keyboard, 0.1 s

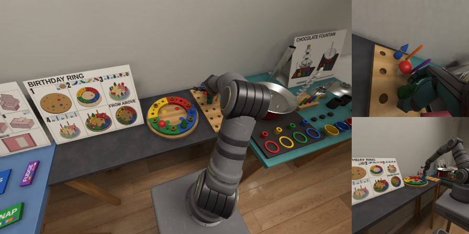R 198 578 603, 0 100 0, 49 0 87, 46, tips 13 10 104, 17 69 105, 4 69 106. Base. Camera 617, 0 78 63, 100 0 0

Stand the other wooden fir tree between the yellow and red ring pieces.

> x1
